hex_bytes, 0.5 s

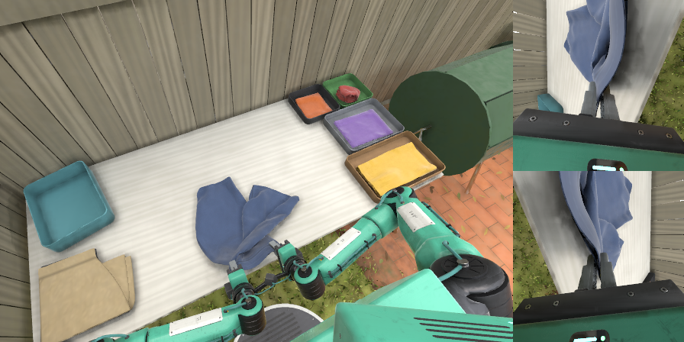R 76 922 279, -41 64 66, -28 -77 57, 7. L -56 925 213, -28 63 73, 28 78 -56, 7. Base. Camera 1067, 2 85 53, 100 -2 0

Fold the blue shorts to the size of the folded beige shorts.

815BC759ABDB7FD855EF38234025AC4228057C5EE4800800800
